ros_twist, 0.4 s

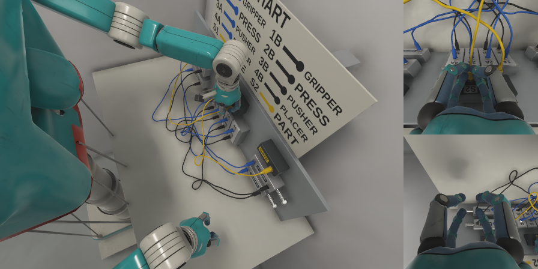R 301 -330 161, 44 0 -90, 63 71 31, 30, tips 0 -22 123, 22 0 123, 0 22 123, -22 0 123. L 513 -17 210, 14 0 -99, -68 72 -10, 8, tips 0 6 122, 8 0 122, 0 -15 123, -13 0 124. Base. Camera 237 -331 764, 26 40 -88, 91 -40 9

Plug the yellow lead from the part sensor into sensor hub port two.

right_twist: {linear: {x: -0.001, y: 0.000, z: 0.000}, angular: {x: 0.00, y: 0.00, z: 0.00}}
right_gripper: {position: 0.031}
right_thumb: {thumb_x: 0.000, thumb_y: 0.000, thumb_z: 0.000}
right_index: {index_x: 0.000, index_y: 0.000, index_z: 0.000}
right_middle: {middle_x: 0.000, middle_y: 0.000, middle_z: 0.000}
right_ring: {ring_x: 0.000, ring_y: 0.000, ring_z: 0.000}
left_twist: {linear: {x: 0.008, y: 0.000, z: 0.001}, angular: {x: 0.00, y: 0.00, z: 0.00}}
left_gripper: {position: 0.000}
left_thumb: {thumb_x: 0.000, thumb_y: 0.000, thumb_z: 0.000}
left_index: {index_x: 0.000, index_y: 0.000, index_z: 0.000}
left_middle: {middle_x: 0.000, middle_y: 0.000, middle_z: 0.000}
left_ring: {ring_x: 0.000, ring_y: 0.000, ring_z: 0.000}
cmd_vel: {linear: {x: 0.000, y: 0.000}, angular: {z: 0.000}}
